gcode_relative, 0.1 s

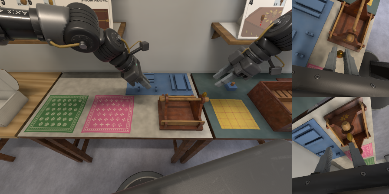R 391 -391 233, 21 38 -90, -87 49 0, 40. L 467 -119 208, -6 -57 -82, -99 11 0, 17. Base. Head -15 50. Camera 125 -20 548, 62 -17 -77, -26 -97 0

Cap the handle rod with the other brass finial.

T2 G91 G1 X-6.0 Y-11.1 Z2.2 A0.0 B0.0 C-1.6 S7.4
